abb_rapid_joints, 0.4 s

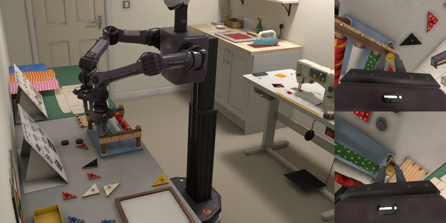R joints 97 22 -117 76 -68 12 -75, 560 -142 139, 0 0 -100, 63 -78 0, 27. L joints 98 24 -118 77 -67 12 78, 558 155 139, 0 0 -100, 91 41 0, 25. Torso joints 798. Base. Camera 934 1789 997, -37 -83 -41, -91 40 1
T_ROB_R: MoveAbsJ [96.9,22.2,-116.6,75.5,-68.2,11.8,-74.9], vmax, fine, tool0;
T_ROB_R: g_MoveTo 27.0;
T_ROB_L: MoveAbsJ [98.1,24.3,-118.3,77.4,-66.9,12.3,78.2], vmax, fine, tool0;
T_ROB_L: g_MoveTo 25.2;
Set_torso [797.7];
Set_base [0.0,0.0,0.0];

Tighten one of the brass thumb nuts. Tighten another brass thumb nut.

T_ROB_R: MoveAbsJ [93.9,23.2,-111.7,74.3,-71.4,8.8,-26.1], vmax, fine, tool0;
T_ROB_R: g_MoveTo 1.0;
T_ROB_L: MoveAbsJ [102.9,21.7,-127.2,78.9,-60.1,17.2,30.9], vmax, fine, tool0;
T_ROB_L: g_MoveTo 1.3;
Set_torso [798.8];
Set_base [0.1,0.2,0.0];
